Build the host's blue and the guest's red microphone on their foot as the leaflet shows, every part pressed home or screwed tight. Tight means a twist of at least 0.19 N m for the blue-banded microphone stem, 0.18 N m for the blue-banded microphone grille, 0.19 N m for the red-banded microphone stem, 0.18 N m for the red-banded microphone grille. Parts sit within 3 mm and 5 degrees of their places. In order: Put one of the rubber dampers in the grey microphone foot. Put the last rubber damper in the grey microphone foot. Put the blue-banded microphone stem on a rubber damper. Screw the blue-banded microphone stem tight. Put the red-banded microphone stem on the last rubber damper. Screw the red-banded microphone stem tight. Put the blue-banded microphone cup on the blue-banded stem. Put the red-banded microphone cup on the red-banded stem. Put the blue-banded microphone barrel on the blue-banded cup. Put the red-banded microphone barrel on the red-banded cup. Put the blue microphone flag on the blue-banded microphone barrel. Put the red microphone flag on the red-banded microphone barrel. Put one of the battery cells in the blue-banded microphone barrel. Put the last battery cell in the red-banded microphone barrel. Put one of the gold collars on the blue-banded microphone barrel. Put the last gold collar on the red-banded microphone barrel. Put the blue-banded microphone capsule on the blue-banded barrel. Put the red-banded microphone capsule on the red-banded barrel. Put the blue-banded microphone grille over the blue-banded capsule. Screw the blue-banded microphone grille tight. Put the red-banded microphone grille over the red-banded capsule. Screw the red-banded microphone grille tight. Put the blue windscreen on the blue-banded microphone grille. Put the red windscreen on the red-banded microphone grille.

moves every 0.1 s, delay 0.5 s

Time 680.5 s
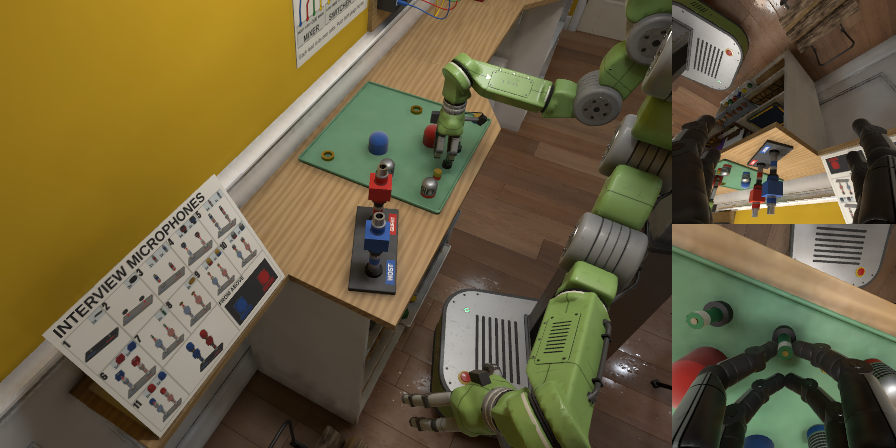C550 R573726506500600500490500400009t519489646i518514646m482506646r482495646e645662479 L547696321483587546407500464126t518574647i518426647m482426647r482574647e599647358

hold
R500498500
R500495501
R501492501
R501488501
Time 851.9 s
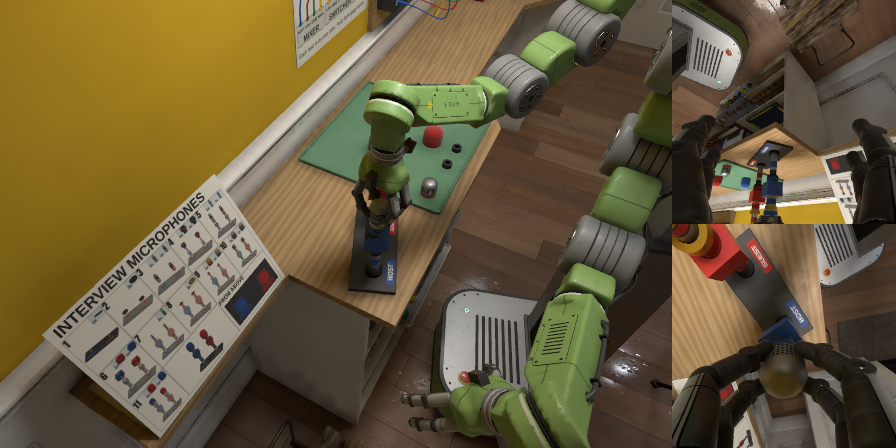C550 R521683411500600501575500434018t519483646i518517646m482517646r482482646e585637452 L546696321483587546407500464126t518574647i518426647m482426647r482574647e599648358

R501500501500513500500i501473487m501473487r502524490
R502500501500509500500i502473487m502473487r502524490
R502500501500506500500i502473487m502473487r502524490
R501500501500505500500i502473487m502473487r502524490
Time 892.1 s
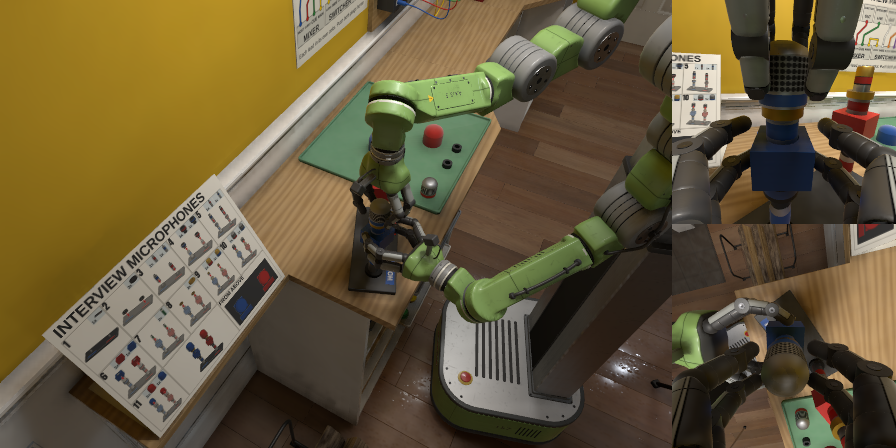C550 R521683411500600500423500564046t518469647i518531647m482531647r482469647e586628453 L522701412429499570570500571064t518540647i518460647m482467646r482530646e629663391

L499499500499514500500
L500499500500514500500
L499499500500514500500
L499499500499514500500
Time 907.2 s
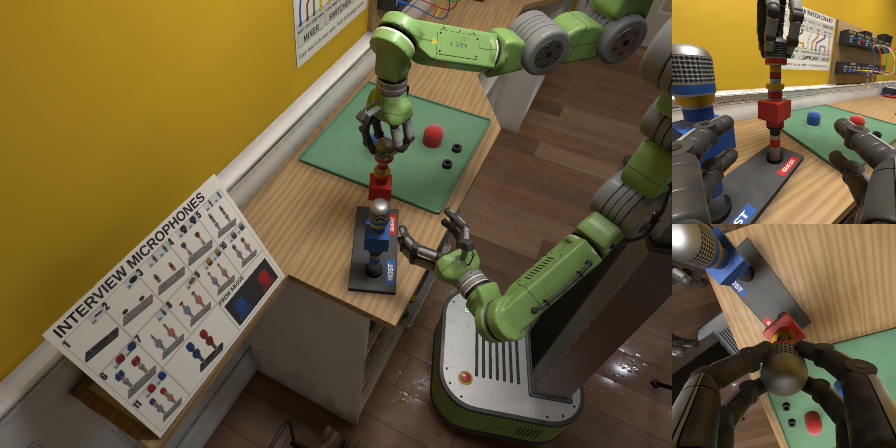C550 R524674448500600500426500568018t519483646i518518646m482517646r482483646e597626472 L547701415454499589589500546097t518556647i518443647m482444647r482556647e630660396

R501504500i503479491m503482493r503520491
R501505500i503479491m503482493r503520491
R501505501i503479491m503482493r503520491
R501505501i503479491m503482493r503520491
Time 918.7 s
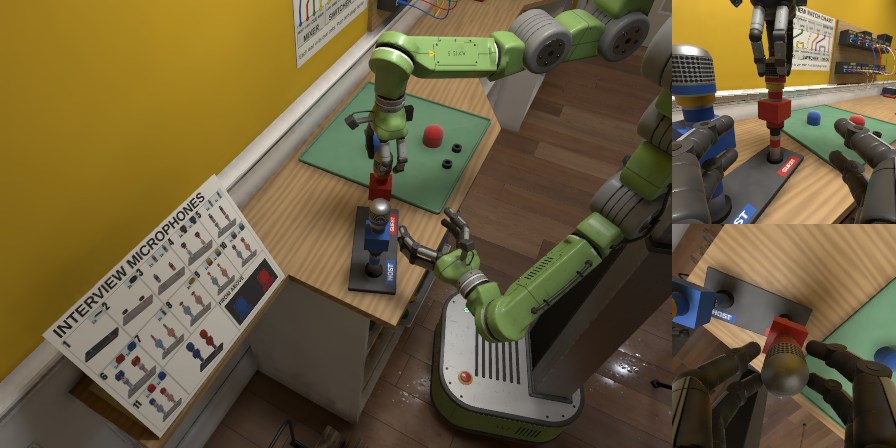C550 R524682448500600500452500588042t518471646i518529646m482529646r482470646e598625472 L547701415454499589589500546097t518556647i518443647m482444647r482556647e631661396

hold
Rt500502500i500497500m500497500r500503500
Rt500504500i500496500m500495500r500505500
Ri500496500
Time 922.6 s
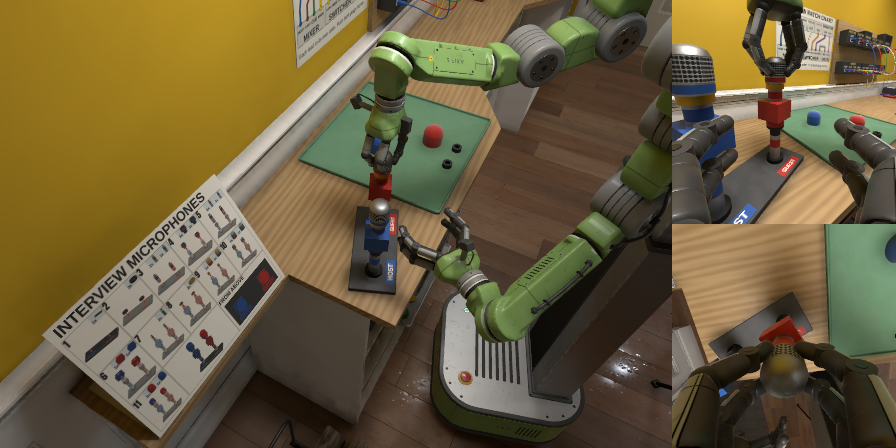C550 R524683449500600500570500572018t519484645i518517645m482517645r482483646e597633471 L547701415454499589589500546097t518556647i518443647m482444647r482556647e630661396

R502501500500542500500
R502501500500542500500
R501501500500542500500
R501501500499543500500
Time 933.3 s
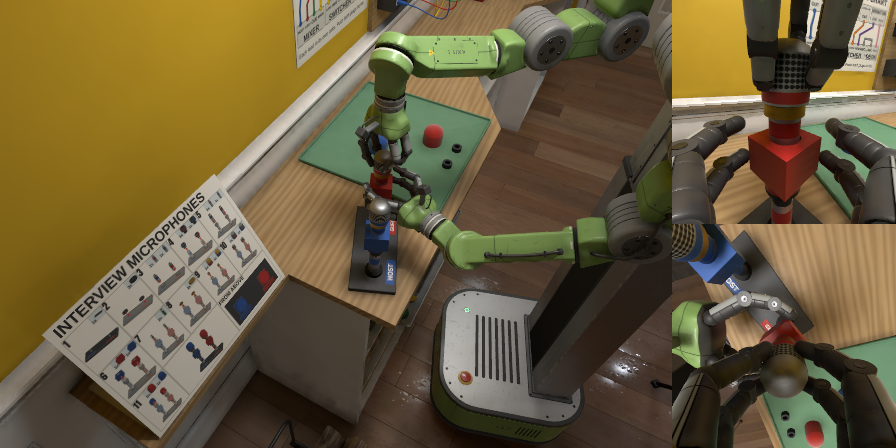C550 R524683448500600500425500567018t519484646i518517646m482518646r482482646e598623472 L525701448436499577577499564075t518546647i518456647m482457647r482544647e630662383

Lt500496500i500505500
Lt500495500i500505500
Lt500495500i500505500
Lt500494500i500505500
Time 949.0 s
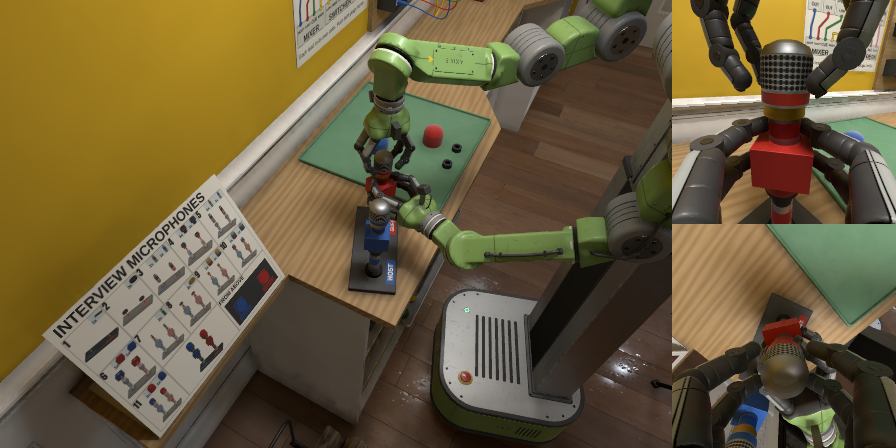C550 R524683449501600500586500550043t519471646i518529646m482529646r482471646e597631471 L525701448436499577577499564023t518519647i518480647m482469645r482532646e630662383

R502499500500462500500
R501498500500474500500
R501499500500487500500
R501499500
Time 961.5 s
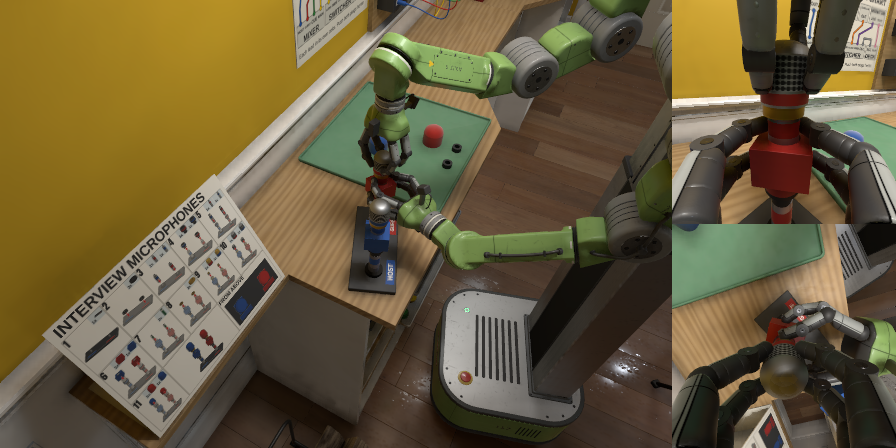C550 R525684448500600500571500430019t519483645i518518645m482518645r482483646e596639471 L525701448436499577577500564023t519518646i518480647m482469646r482532646e630662383

Ri502475488m502474487r502524489
Ri502475489m502474488r502524489
Ri502475489m502474488r502524489
R501498500500501500500i502475489m502474488r502524489 Lt499478491i501534483m501523494r501480495
R501498500500503500500i502475488m502474487r502524489
R501498500500504500500i502475488m502474487r502524489
R501498500500504500500i502475489m502474488r502524489
R501498500500504500500i502475489m502474488r502524489
R501498500500505500500i502475489m502474488r502524489
R501498500500505500500i502475488m502474487r502524489
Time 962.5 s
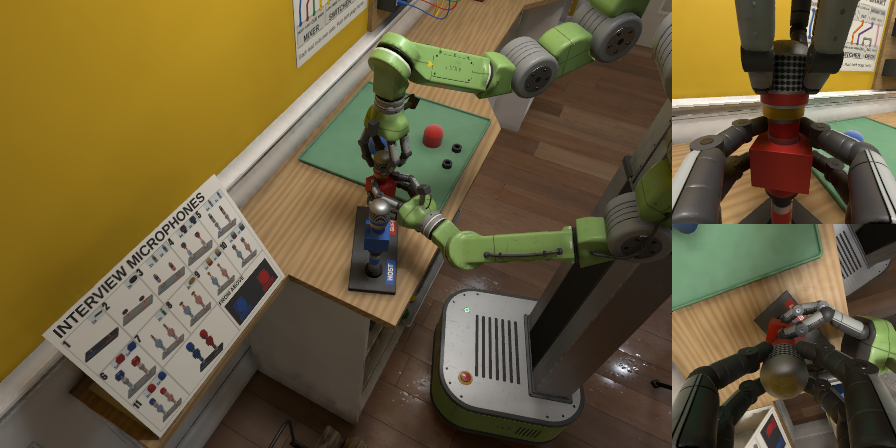C550 R525684448500600500570500429019t519483645i518518645m482518645r482483646e596639471 L525701448436499577577500564023t518518646i518480647m482469646r482532646e630662383

R501498500500504500500i502475488m502474487r502524489
R501498500500504500500i502475489m502474487r502524489
R501498500500505500500i502475489m502474488r502524489
R501498500500505500500i502475489m502474488r502524489
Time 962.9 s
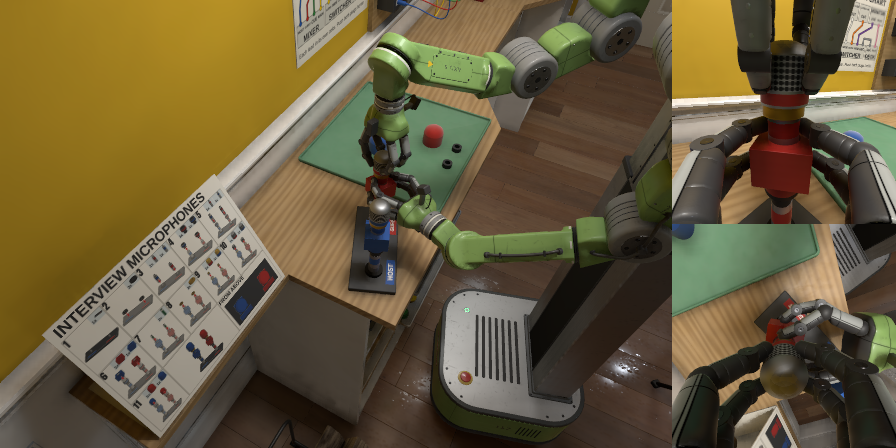C550 R525684448500600500566500425019t519483645i518518645m482518645r482483646e596639471 L525701448436499577577499564023t518518646i518480647m482469646r482532646e630662383

R501498500500505501500i502475489m502474487r502524489
R501498500500505501500i502475489m502474487r502524489
R501498500500504500500i502475489m502474487r502524489
R501498500500504500500i502475489m502474487r502524489
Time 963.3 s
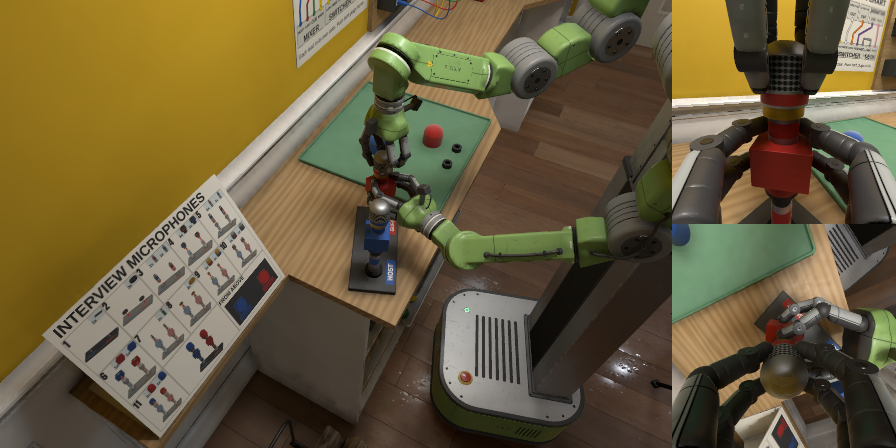C550 R525684448500600500562500422019t519483645i518518645m482518645r482483646e596639471 L525701448436499577577499564023t518518646i518480647m482469646r482532646e630662383

Ri502475489m502474487r502524489
R501498500500502500500i502475489m502474487r502524489
Ri502475489m502474487r502524489
Ri502475489m502474487r502524489
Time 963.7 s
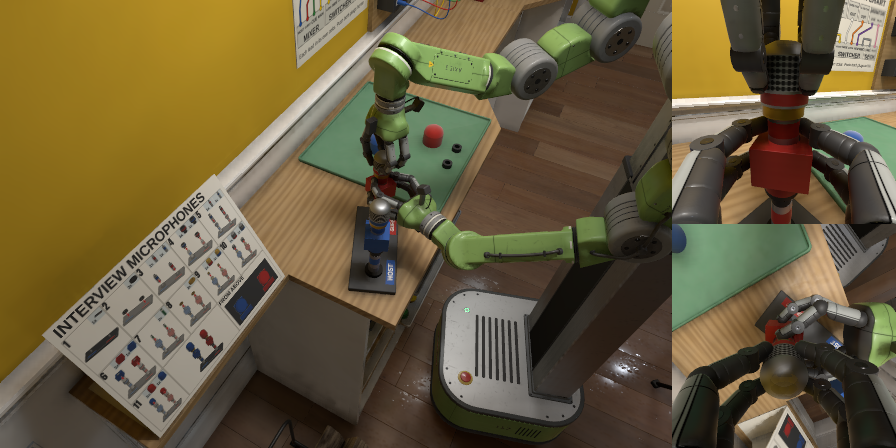C550 R525684448500600500558500418019t519483645i518518645m482518645r482483646e596640471 L525701448436499577577500564023t518518646i518480647m482469646r482532646e630662383

Ri502475489m502474487r502524489
Ri502475489m502474487r502524489
Ri502475489m502474487r502524489
Ri502475489m502474487r502524489
Ri502475489m502474487r502524489
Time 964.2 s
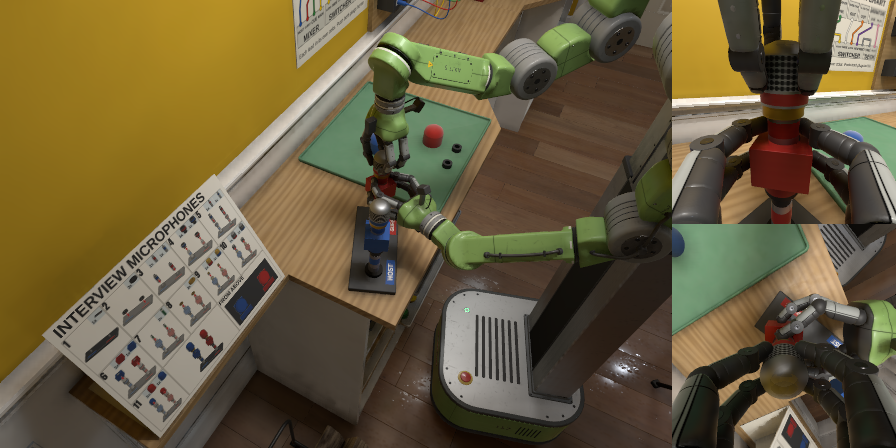C550 R525684448500600500556500417019t519483645i518518645m482518645r482483646e596640471 L525701448436499577577500564023t518518646i518480647m482469646r482532646e630662383

Ri502475489m502474487r502524489
Ri502475489m502474487r502524489
Ri502475489m502474487r502524489
Ri502475489m502474487r502524489
R501498500500502500500i502475489m502474487r502524489
R501498500500504500500i502475489m502474487r502524489
R501498500500504500500i502475489m502474487r502524489
R501498500500504500500i502475489m502474487r502524489
R501498500500505500500i502475489m502474487r502524489
Ri502475489m502474487r502524489
R501498500500503500500i502475489m502474487r502524489
Ri502475489m502474487r502524489
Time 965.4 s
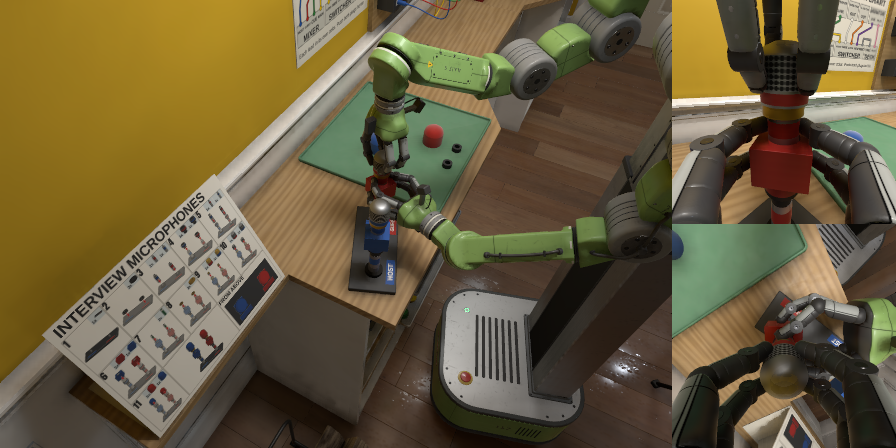C550 R525684448500600500553500415019t519483645i518518645m482518645r482483646e596640471 L525701448436499577577500564023t518518646i518480647m482469646r482532646e630662383

Ri502475489m502474487r502524489
Ri502475489m502474487r502524489
Ri502475489m502474487r502524489
Ri502475489m502474487r502524489
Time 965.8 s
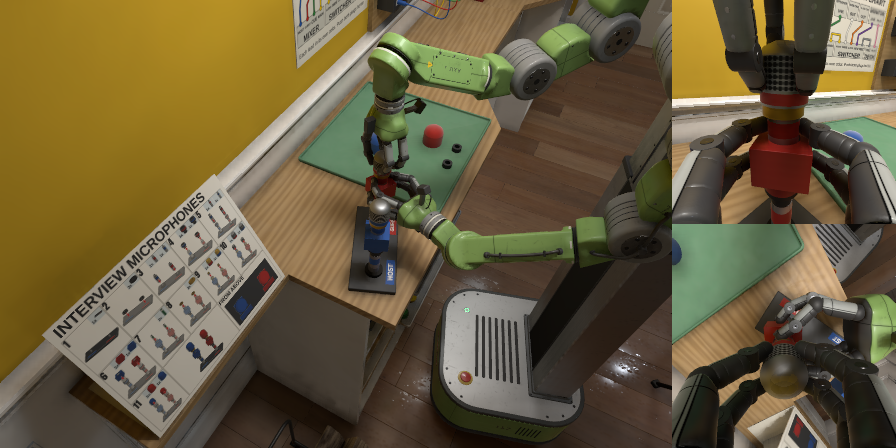C550 R525684448500600500550500413019t519483645i518518645m482518645r482483646e596640471 L525701448436499577577500564023t518518646i518480647m482469646r482532646e630662383

Ri502475489m502474487r502524489
Ri502475489m502474487r502524489
Ri502475489m502474487r502524489 Lt500484494i500527488m500518495r500485497
Ri502475489m502474487r502524489 Lt500494498i500510497m500506499r500495499
Ri502475489m502474487r502524489 Lt500501500i500499500m500499500r500501500
Ri502475489m502474487r502524489 Lt500501500i500499500m500499500r500501500
Ri502475489m502474487r502524489 Lt500502500i500498500m500498500r500502500
Ri502475489m502474487r502524489 Lt500502500i500498500m500498500r500502500
Ri502475489m502474488r502524489 Lt500507500i500494499m500495500r500506500
Ri502475489m502474488r502524489 Lt500516500i500486499m500489501r500511501
Ri502475489m502474488r502524489 Lt500519500i500482499m500485501r500515501
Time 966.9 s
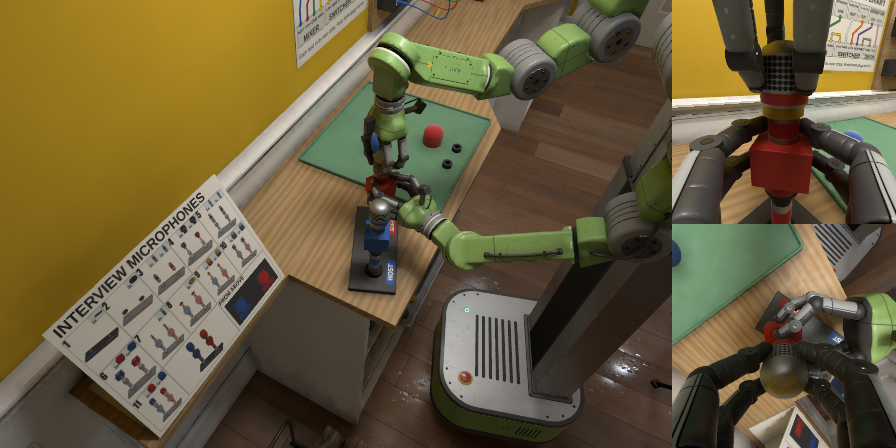C550 R525684448500600500549500413019t519483645i518518645m482518645r482483646e596640471 L526701448436499577577499564026t518520646i518478648m482467646r482533646e630662383

Ri502475489m502474487r502524489 Lt500519500i500480500m500482501r500518501
Ri502475489m502474487r502524489 Lt501518500i500481500m500481500r500519500
Ri502475489m502474488r502524489 Lt501517500i500482500m500482500r500518500
Ri502475489m502474488r502524489 Li500488499m500490499r500510499
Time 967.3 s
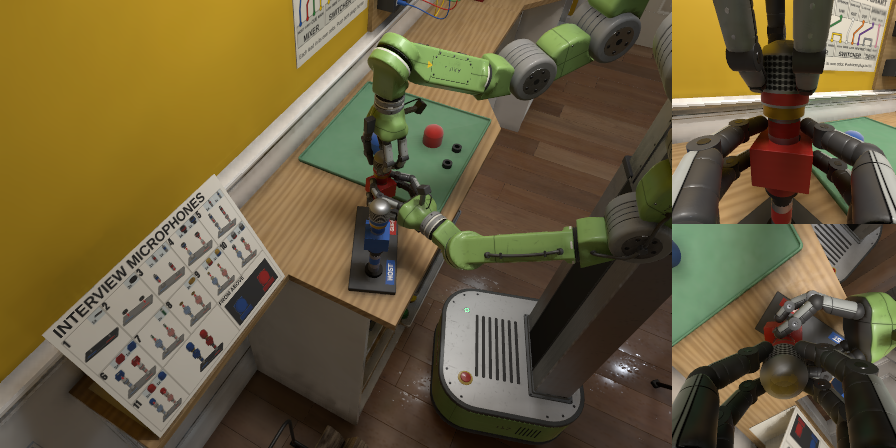C550 R525684448500600500549500413019t519483645i518518645m482518645r482483646e596640471 L525701448436499577577499564035t518525647i518474647m482464646r482537646e630662383

Ri502475489m502474488r502524489 Lm500497499r500503499
Ri502475489m502474487r502524489 Lm500502500r500498500
Ri502475489m502474487r502524489 Lm500503500r500497500
Ri502475489m502474488r502524489 Lm500504500r500496500
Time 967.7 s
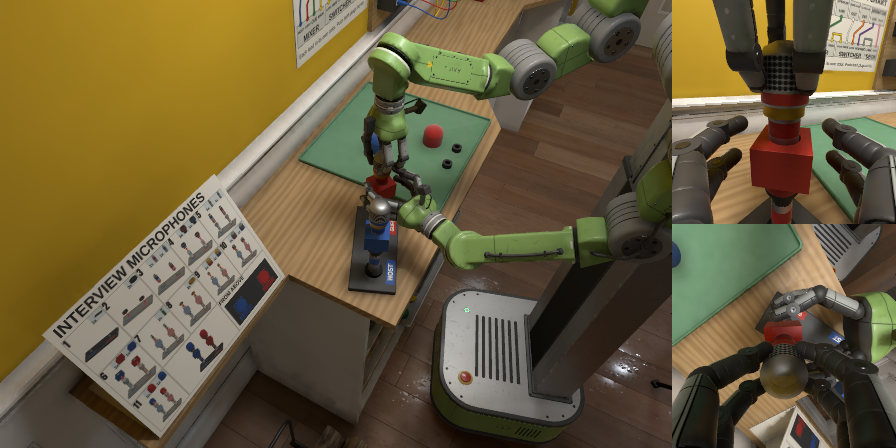C550 R525684448500600500549500413019t519483645i518518645m482518645r482483646e596640471 L525701448436499577577499564083t518550647i518451647m482442647r482559647e630662383

Ri502475489m502474488r502524489 Lm500505500r500495500
Ri502475489m502474488r502524489 Lr500496500
Ri502475489m502474487r502524489
Ri502475489m502474487r502524489
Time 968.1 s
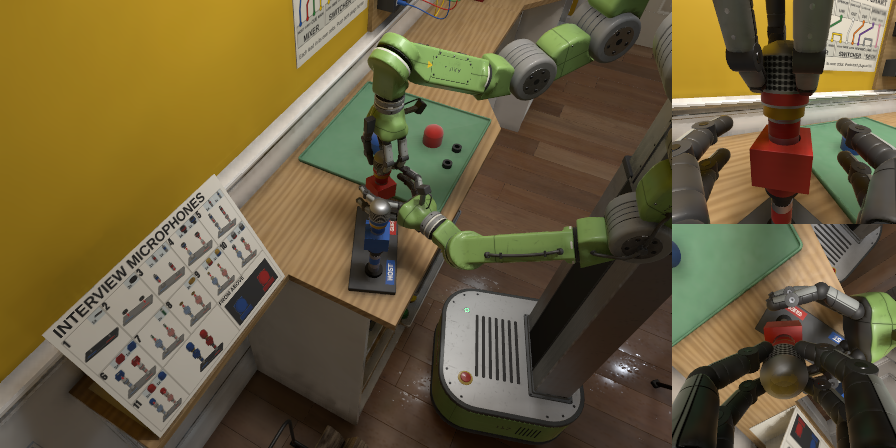C550 R525684448500600500549500413019t519483645i518518645m482518645r482483646e596640471 L525701448436499577577499564100t519558647i518442647m482437647r482564647e630662383

Ri502475489m502474487r502524489 L501498500
Ri502475489m502474488r502524489 L501496500
Ri502475489m502474488r502524489
Ri502475489m502474487r502524489
Ri502475489m502474487r502524489
Ri502475489m502474487r502524489
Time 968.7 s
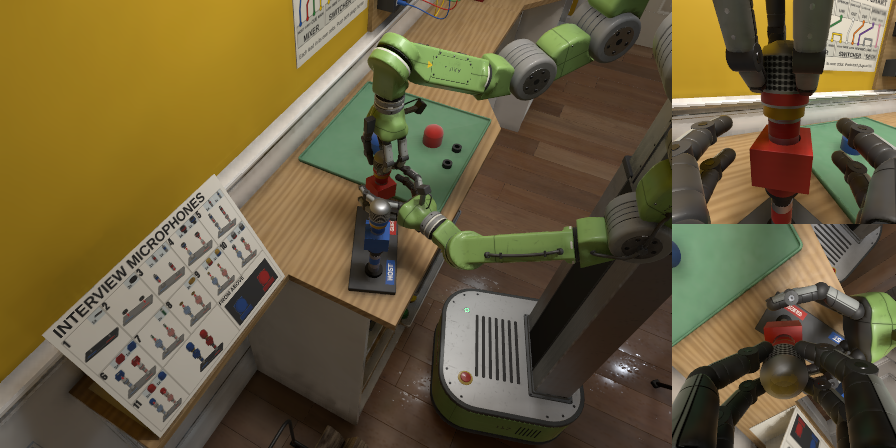C550 R525684448500600500549500413019t519483645i518518645m482518645r482483646e596640471 L525700448436499577577499564100t519558647i518442646m482442647r482559647e630662383

R501498500500501501500i502475489m502474488r502524489
R501498500500502501500i502475489m502474488r502524489
R501498500500504500500i502475489m502474487r502524489
R501498500500506500500i502475489m502474487r502524489
R501498500500507500500i502475489m502474487r502524489
R501498500500508500500i502475489m502474487r502524489
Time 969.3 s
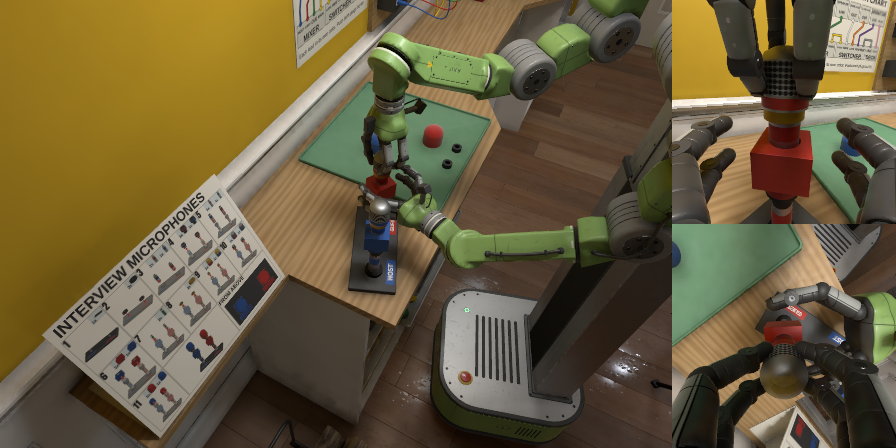C550 R525684448500600500549500413019t519483645i518518645m482518645r482483646e596640471 L525700448436499577577499564100t519558647i518442646m482442647r482559647e630662383

R501497500500507500500i502476489m502474487r502524489
R501497500500505500500i502476489m502474487r502524489
Ri502476489m502474487r502524489
R501498500500503500500i502475489m502474487r502524489
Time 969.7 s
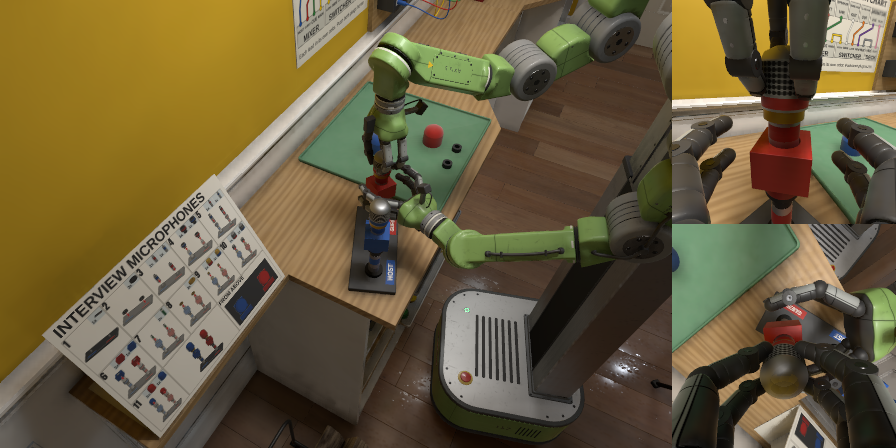C550 R525684448500600500543500410019t519483645i518518645m482518645r482483646e596640471 L525700448436499577577499564100t519558647i518442646m482442647r482559647e630662383

Ri502475489m502474488r502524489
R501497500500503501500i502476489m502474487r502524489
R501497500500504501500i502476489m502474487r502524489
R501498500500506500500i502476489m502474487r502524489
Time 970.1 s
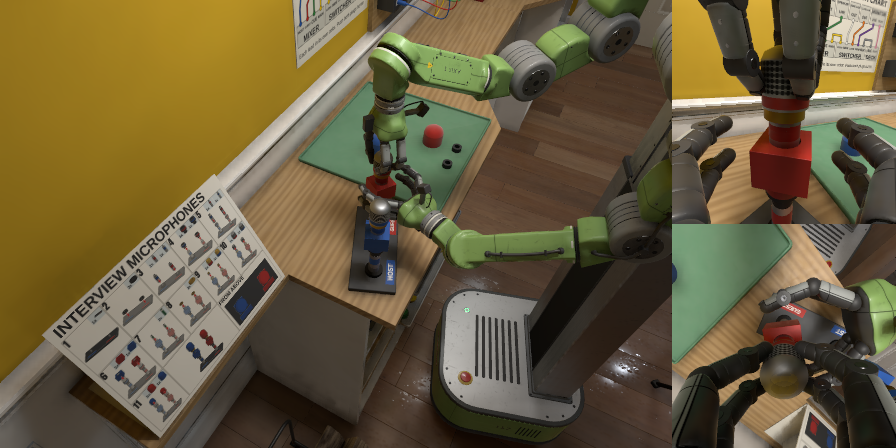C550 R525684448500600501536500407019t519483645i518518645m482518645r482483646e596641471 L525700448436499577577499564100t519558647i518442646m482442647r482559647e630662383

R501498500500507500500i502476489m502474487r502524489
R501498500500507500500i502476489m502474487r502524489
R501498500500506500500i502476489m502474487r502524489
R501498500500505500500i502476489m502474487r502524489
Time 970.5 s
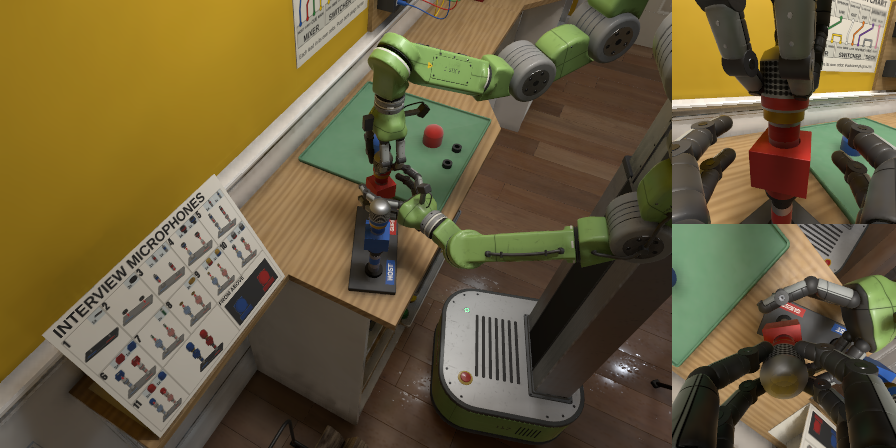C550 R525684448500600501533501405019t519483645i518518645m482518645r482483646e596641471 L525700448436499577577499564100t519558647i518442646m482442647r482559647e630662383

R501498500500504500500i502476489m502474487r502524489
R501498500500503500500i502476489m502474487r502524489
R501498500500503500500i502476489m502474487r502524489
R501498500500503500500i502476489m502474487r502524489
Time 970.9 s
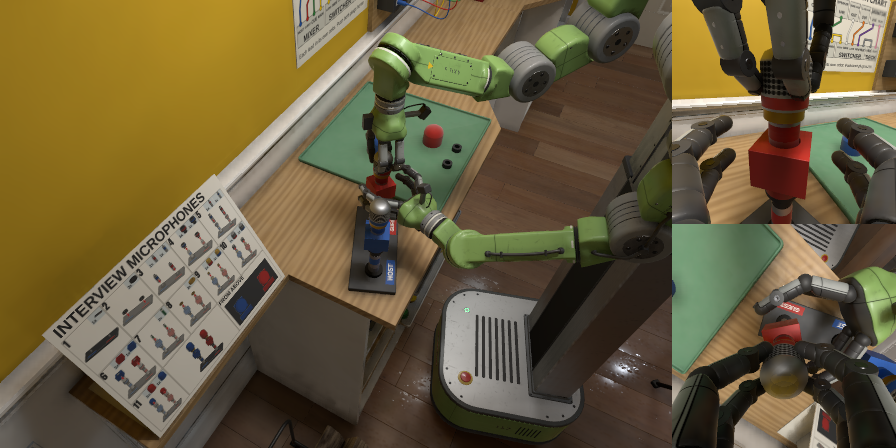C550 R525684448500600501524501403019t519483645i518518645m482518645r482483646e595641471 L525700448436499577577499564100t519558647i518442646m482442647r482559647e630662383

R501498500500504501500i502476489m502474488r502524489
R501498500500506501500i502476489m502474488r502524489
R501498500500507500500i502476489m502474487r502524489
R501498500500507500500i502476489m502474487r502524489
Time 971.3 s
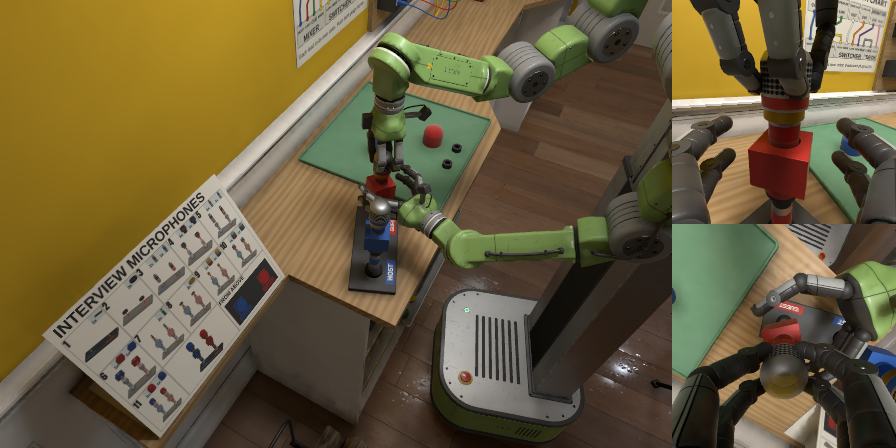C550 R525684448500600501520501402019t519483645i518518645m482518645r482483646e595641471 L525700448436499577577499564100t519558647i518442646m482442647r482559647e630662383

R501498500500506500500i502476489m502474487r502524489
R501498500500505500500i502476489m502474487r502524489
R501498500500504500500i502476489m502474487r502524489
R501498500500503500500i502476489m502474487r502524489
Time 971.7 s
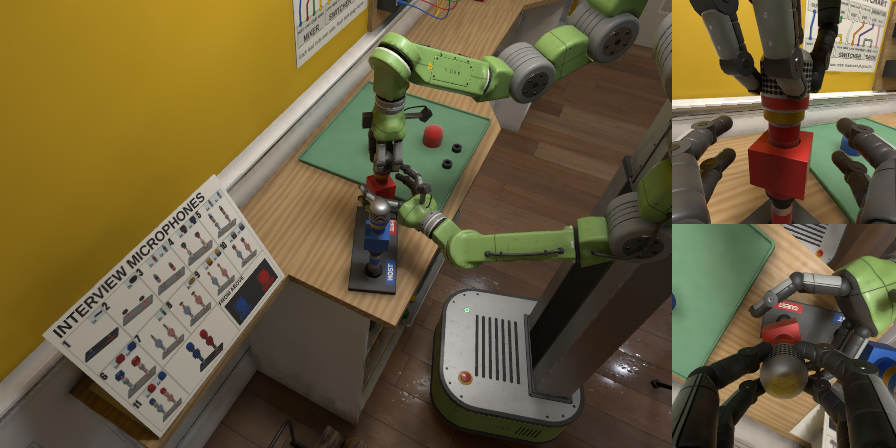C550 R525684448500600501513501401019t519483645i518518645m482518645r482483646e595642471 L525700448436499577577499564100t519558647i518442646m482442647r482559647e630662383

R501498500500503500500i502476489m502474488r502524489
R501498500499503501500i502476489m502474488r502524489
R501498500499504501500i502476489m502474488r502524489
R501498500500505500500i502476489m502474487r502524489
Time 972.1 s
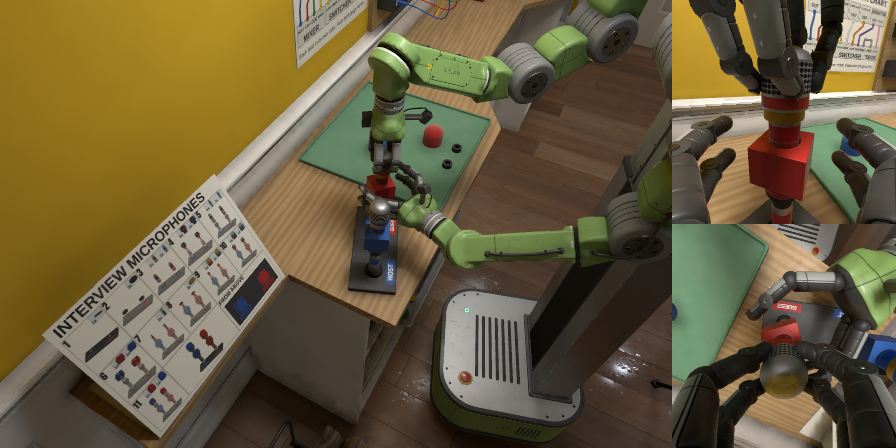C550 R525684448500600501506501400019t519483645i518518645m482518645r482483646e595642471 L525700448436499577577499564100t519558647i518442646m482442647r482559647e630662383

R501498499500507500500i502476489m502474487r502524489
R501498499500508500500i502476489m502474487r502524489
R501498500500508500500i502476489m502474487r502524489
R501498500500507500500i502476489m502474487r502524489
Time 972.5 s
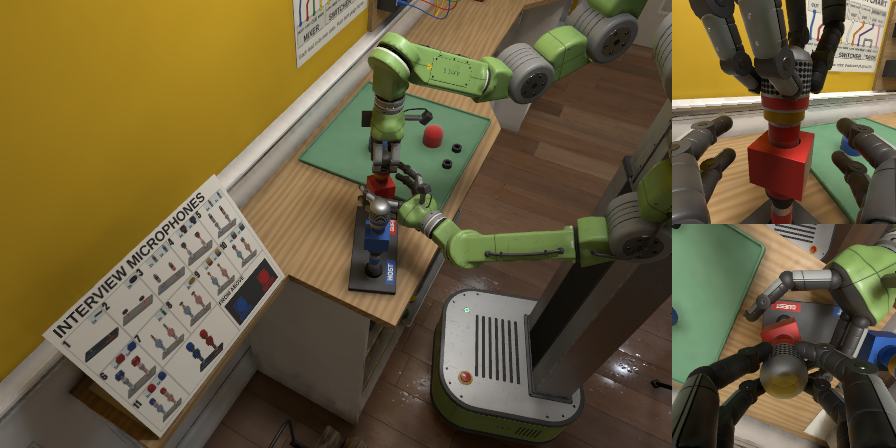C550 R525684448500600500502500400019t519483645i518518645m482518645r482483646e595643471 L525700448436499577577499564100t519558647i518442646m482442647r482559647e630662383

R501498500500506500500i502476489m502474487r502524489
R501498500500505500500i502476489m502474487r502524489
R501498500500504501500i502476489m502474487r502524489
R501498500500503501500i502476489m502474488r502524489
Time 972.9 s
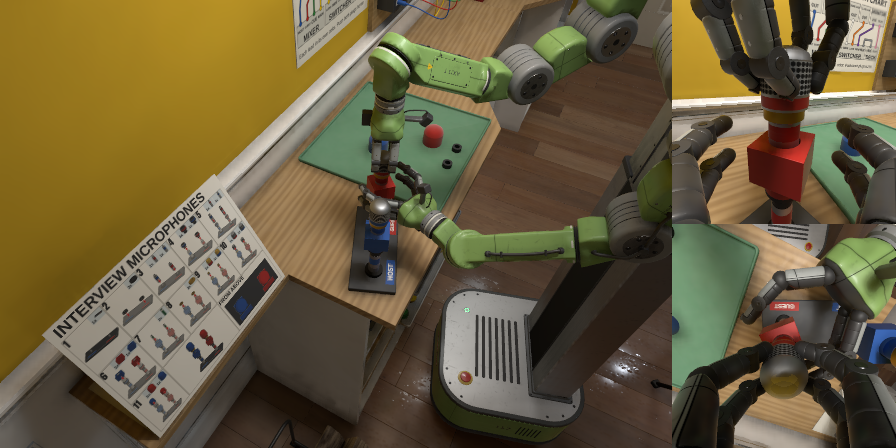C550 R525684448500600500492500400019t519483645i518517645m482518645r482483646e595643471 L525700448436499577577499564100t519558647i518442646m482442647r482559647e630662383

R501498500500503500500i502476489m502474488r503524489
R501498500500503500500i503476489m502474487r503524489
R501498500500504500500i503476489m502474487r503524489
R501498500500506500500i503476489m502474487r503524489
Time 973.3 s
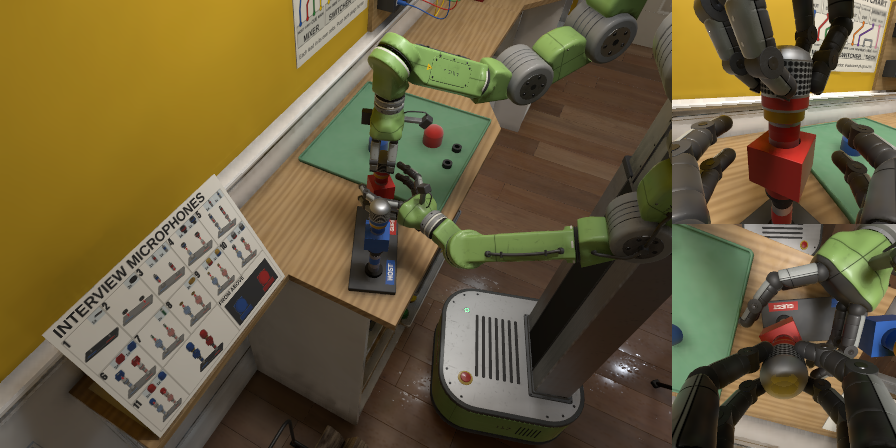C550 R525684448500600500485501401019t519483645i518518645m482518645r482483646e595643471 L525700448436499577577499564100t519558647i518442646m482442647r482559647e630662383

R501498500500507500500i503476489m502474488r503524489
R501498500500507500500i503476490m502474488r503524489
R501498500500507501500i503476490m502474488r503524489
R501498500500505501500i503476489m502474487r503524489
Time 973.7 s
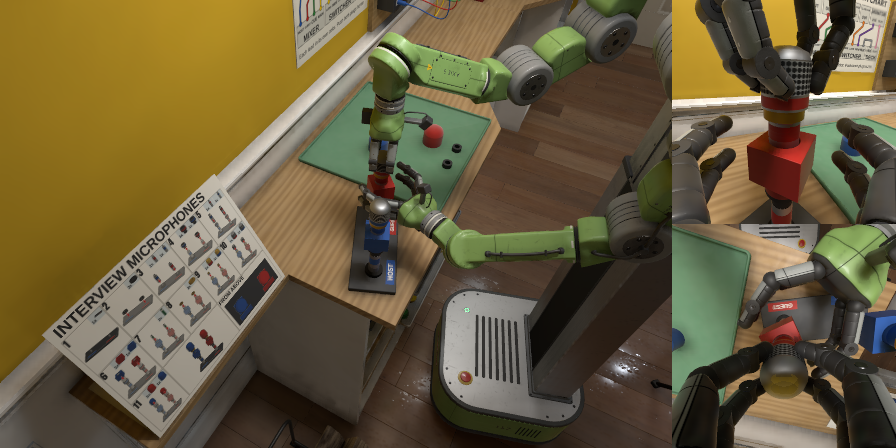C550 R525684448500600501481501402019t519483645i518518645m482518645r482483646e595643471 L525700448436499577577499564100t519558647i518442646m482442647r482559647e630662383

R501498500500503500500i503476489m502474487r503524489
R501498500500503500500i503476489m502474488r503524489
R501498500500503500500i503476489m502474488r503524489
R501498500500503500500i503476489m502474488r503524489
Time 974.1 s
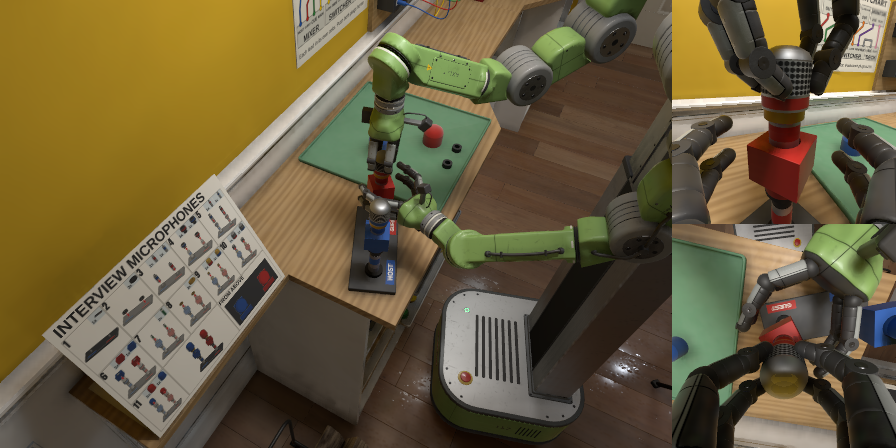C550 R525684448500600501472501404019t519483645i518517645m482518645r482483646e595644471 L525700448436499577577499564100t519558647i518442646m482442647r482559647e630662383

R501498500500503500500i503476489m503474488r503524489
R501498500500504501500i503476489m503474488r503524489
Ri503476489m503474488r503524489
Ri503476489m503474488r503524489
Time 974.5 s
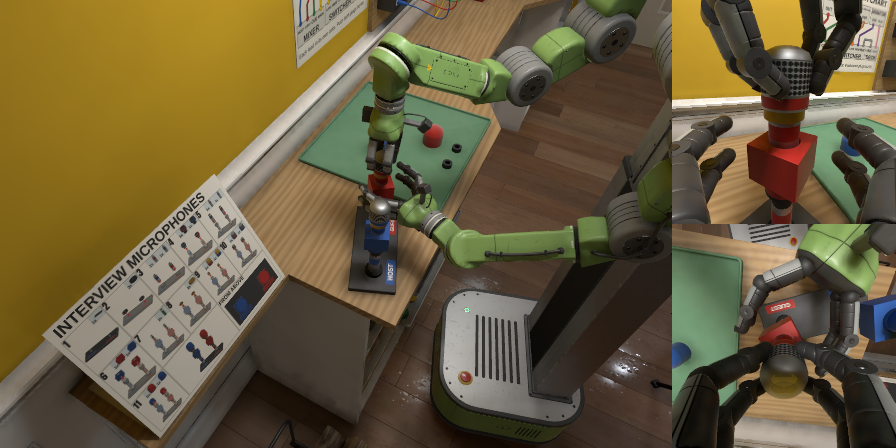C550 R525684448500600501468501405019t519483645i518517645m482518645r482483646e595644471 L525700448436499577577499564100t519558647i518442646m482442647r482559647e630662383

Ri503476489m503474488r503524489
Ri503476489m503474488r503524489
Ri503476489m503474488r503524489
R501498500500501500500i503476489m503474488r503524489
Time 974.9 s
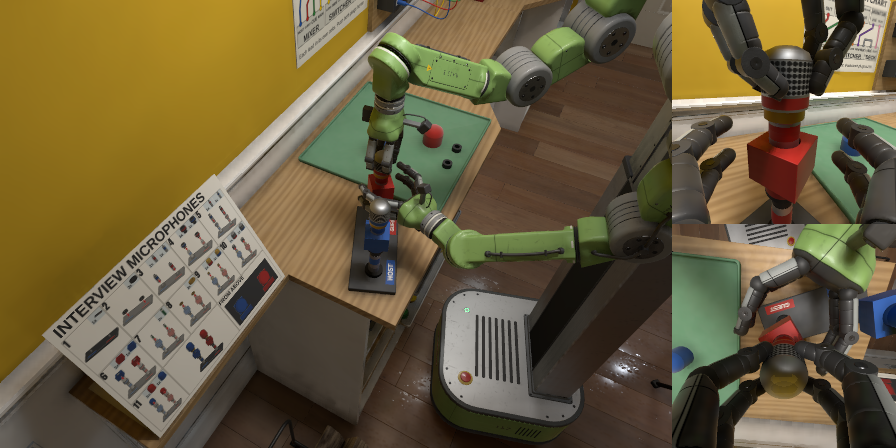C550 R525684448500600501464500407019t519483645i518517645m482518645r482483646e595644471 L525700448436499577577499564100t519558647i518442646m482442647r482559647e630662383

R501498500500503500500i503476489m503474488r503524489
R501498500500505500500i503476489m503474488r503524489
R501498500500506500500i503476489m503474488r503524489
R501498500499506500500i503476489m503474488r503524489
R501498500499507500500i503476489m503474488r503524489
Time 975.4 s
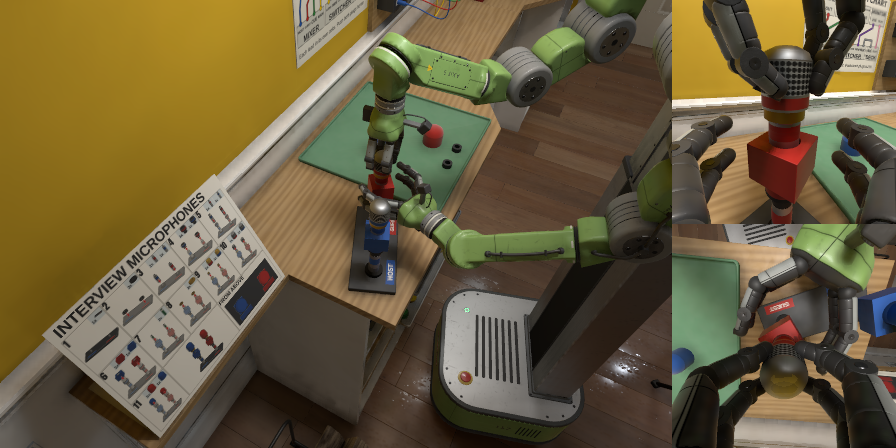C550 R524684448500600501463501407019t519483645i518517645m482517645r482483646e595644471 L525700448436499577577499564100t519558647i518442646m482442647r482559647e630662383

R501498500500506501500i503476489m503474488r503524489
R501498500500504501500i503476489m503474488r503524489
R501498500500503500500i503476489m503474488r503524489
R501498500500503500500i503476489m503474488r503524489
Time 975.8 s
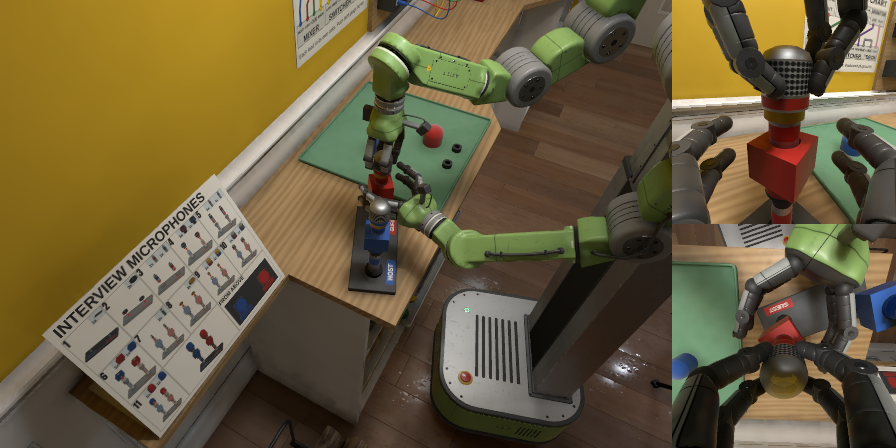C550 R524684448500600500456500410019t519483645i518517645m482517645r482483646e594644471 L525700448436499577577499564100t519558647i518442646m482442647r482559647e630662383

R501498500500503500500i503476489m503474488r503524489
R501498500500503500500i503476489m503474488r503524489
R501498500500504500500i503476489m503474488r503524489
R501498500500505501500i503476489m503474488r503524489
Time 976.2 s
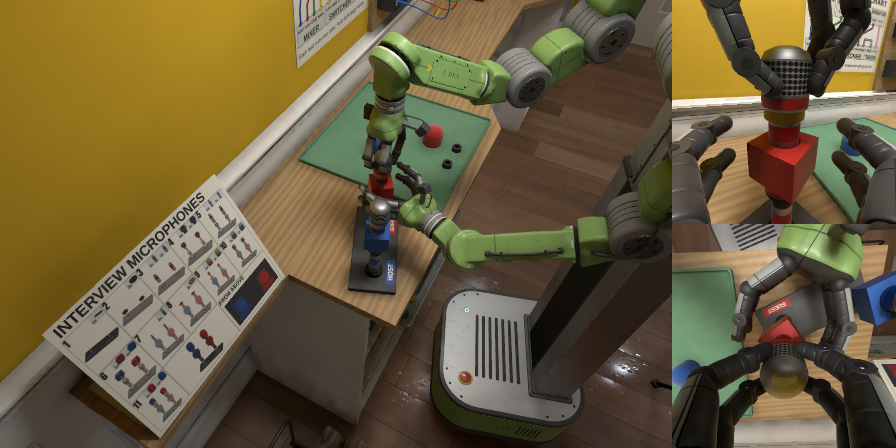C550 R524684448500600500451500413019t519483645i518517645m482517645r482483646e595645471 L525700448436499577577499564100t519558647i518442646m482442647r482559647e630662383

R501498500500506501500i503476489m503474488r503524489
R501498500500507500500i503476489m503474488r503524489
R501498500500506500500i503476489m503474488r503524489
R501498500500504500500i503476489m503474488r503524489
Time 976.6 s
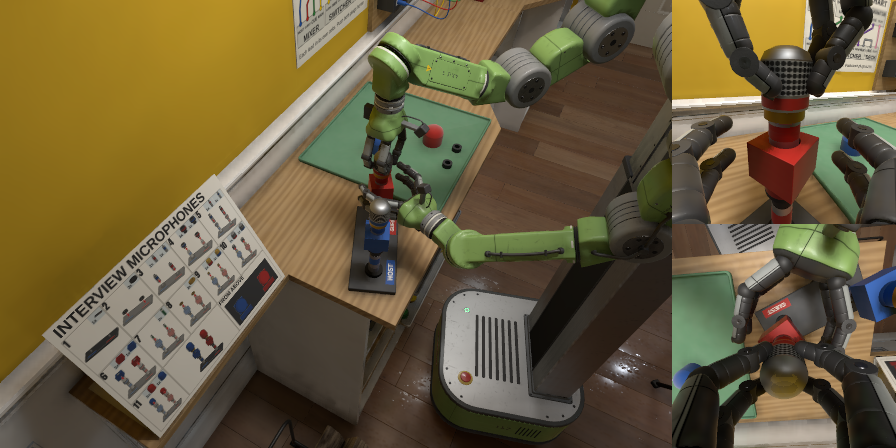C550 R524684448500600500447500415019t519483645i518517645m482517645r482483646e594645471 L525700448436499577577499564100t519558647i518442646m482442647r482559647e630662383

R501498500500503500500i503476489m503474488r503524489
R501498500500503500500i503476489m503474488r503524489
R501498500500503500500i503476489m503474488r503524489
R501498500500503500500i503476489m503474488r503524489
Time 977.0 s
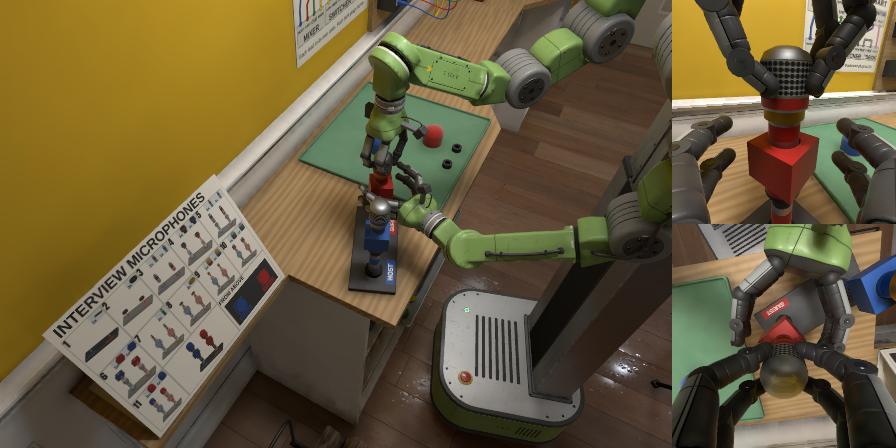C550 R524684448500600500440500420019t519483645i518517645m482517645r482483646e594645471 L525700448436499577577499564100t519558647i518442646m482442647r482559647e630662383

R501498500500504501500i503476489m503474488r503524489
R501498500500505501500i503476489m503474488r503524489
R501498500500506500500i503476489m503474488r503524489
R501498500500507500500i503476489m503474488r503524489
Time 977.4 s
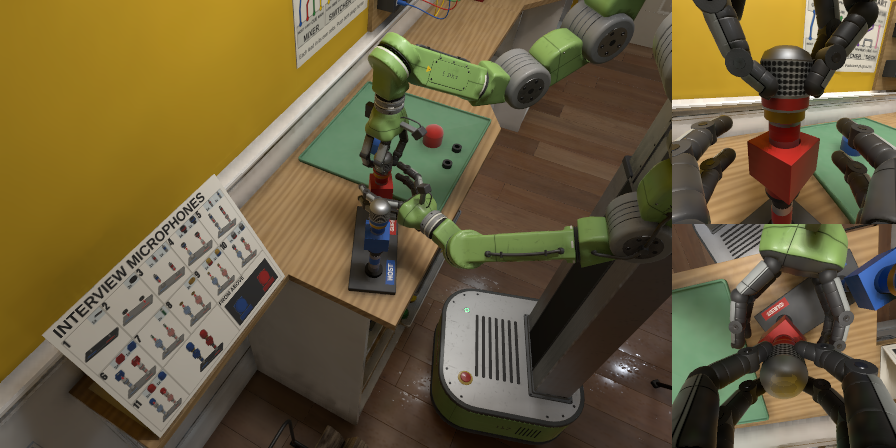C550 R524684448500600500437501422019t519483645i518517645m482517645r482483646e594645471 L525700448436499577577499564100t519558647i518442646m482442647r482559647e630662383

R501498500500507500500i503476489m503474488r503524489
R501498500500507500500i503476489m503474488r503524489
R501498500500506500500i503476489m503474488r503524489
R501498500500505501500i503476489m503474488r503524489
